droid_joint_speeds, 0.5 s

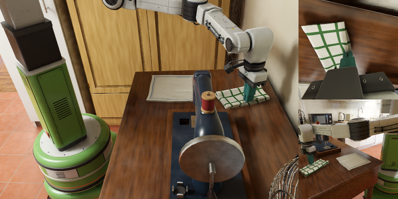R joints 59 83 90 60 96 86 85, 418 -669 28, 0 0 -100, -41 -91 0, 2. Torso joints 305. Camera -324 -1078 603, 48 66 -57, 77 -63 -9

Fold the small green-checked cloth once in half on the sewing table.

[0.01, 0.00, 0.00, -0.02, 0.00, 0.00, 0.01, 1.00, 0.000]
